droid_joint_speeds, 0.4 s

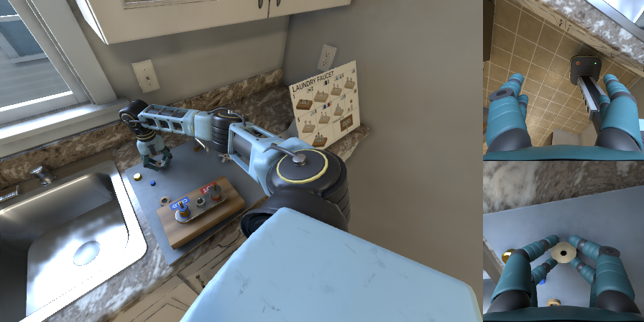R joints 65 39 -62 55 -112 89 -45, 588 -357 29, 0 0 -100, -55 -84 0, 13, tips 19 -14 130, 19 15 130, -19 16 130, -19 -16 130. L joints 4 120 21 117 -52 97 -56, 350 321 329, 0 0 -100, 0 -100 0, 112, tips 19 66 131, 19 -66 131, -19 -66 131, -19 66 131. Torso joints 777. Base. Head -63 47. Camera 90 -71 562, 31 -61 -73, -89 -45 0

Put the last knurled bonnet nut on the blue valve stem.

[0.09, 0.18, 0.03, 0.39, 0.08, 0.24, -0.07, 1.00, 0.000, 0.000, 0.000, 0.000, 0.000, 0.000, 0.000, 0.000, 0.000, 0.000, 0.000, 0.000, 0.01, 0.00, 0.00, 0.00, 0.00, 0.00, 0.00, 0.00, 0.000, 0.000, 0.000, 0.000, 0.000, 0.000, 0.000, 0.000, 0.000, 0.000, 0.000, 0.000, 0.000, 0.000, 0.000, 0.000, 0.00, 0.00]
